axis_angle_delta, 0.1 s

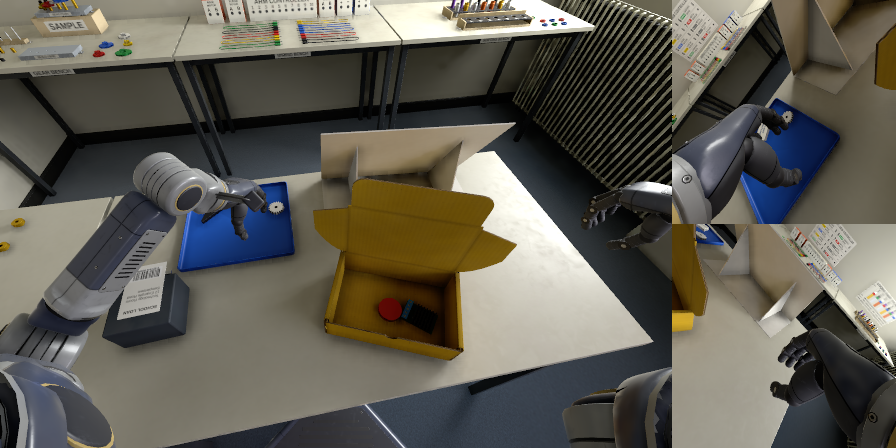R 411 -477 1051, 8 4 -100, 90 42 9, 32, tips 15 23 124, 21 70 125, 4 70 125, -12 71 122, -27 73 109. L 497 183 980, -1 0 -100, -97 24 1, 65, tips 15 -7 124, 24 -87 126, 6 -87 126, -10 -40 66, -22 -39 59. Base. Head 0 52. Camera 108 -1 1460, 62 0 -79, 0 -100 0

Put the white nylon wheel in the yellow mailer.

right position: 0.0 0.0 0.0; gripper: 3.1; thumb: 0.0 0.0 0.0; middle: 0.0 0.0 0.0; ring: 0.0 -0.1 0.0; little: 0.0 -0.1 0.0
left position: 5.0 2.4 -0.7; rotation: 0.07 -0.11 0.99 4.2; gripper: 6.5; thumb: 0.0 0.0 0.0; index: 0.0 0.0 0.0; middle: 0.0 0.0 0.0; ring: 0.0 0.0 0.0; little: 0.1 0.0 -0.1
base: 0.0 0.0 0.0
head: 0.1 -0.2
